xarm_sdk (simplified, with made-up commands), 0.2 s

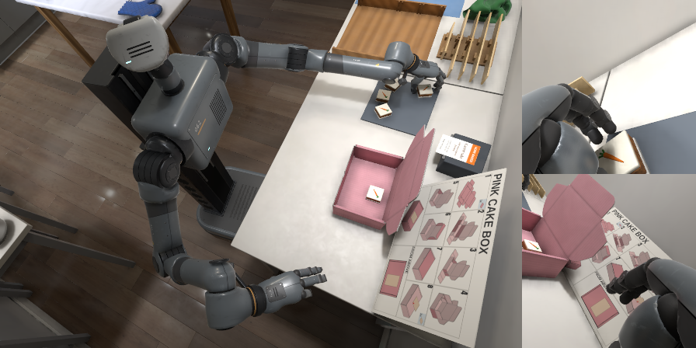R 510 -377 987, 28 19 -94, 77 53 34, 96, tips 16 -13 122, 29 106 124, 6 107 125, -13 40 67. L 774 461 832, 20 6 -98, -93 -29 -21, 58, tips 17 -10 124, 27 -84 125, 6 -84 125, -13 -40 67. Base. Camera 563 -433 1768, -28 37 -89, 93 32 -17
right.set_servo_cartesian([510.0, -376.8, 987.2, 159.9, 0.2, 124.6])
right.set_gripper_position(850)
right.move_thumb(16.4, -12.7, 121.8)
right.move_index(29.0, 105.8, 123.6)
right.move_middle(5.6, 106.7, 124.9)
right.move_ring(-13.1, 40.5, 66.7)
left.set_servo_cartesian([774.0, 461.4, 832.2, -168.0, 0.0, -72.6])
left.set_gripper_position(513)
left.move_thumb(16.9, -9.5, 123.6)
left.move_index(26.9, -83.8, 124.6)
left.move_middle(5.6, -84.1, 124.8)
left.move_ring(-13.1, -40.3, 66.7)
base.move(0.0, 0.0, 0.0)

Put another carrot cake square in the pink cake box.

right.set_servo_cartesian([510.5, -376.8, 986.9, 159.9, 0.1, 124.7])
right.move_thumb(16.5, -13.0, 122.3)
right.move_index(28.9, 105.7, 123.7)
right.move_middle(5.6, 107.0, 124.8)
right.move_ring(-13.1, 40.5, 66.6)
left.set_servo_cartesian([774.1, 461.5, 827.0, -168.0, 0.0, -72.6])
left.move_thumb(17.0, -9.4, 123.6)
left.move_index(26.5, -84.0, 124.6)
left.move_middle(5.6, -84.3, 124.9)
left.move_ring(-13.2, -40.4, 66.2)
base.move(0.1, 0.0, 0.0)
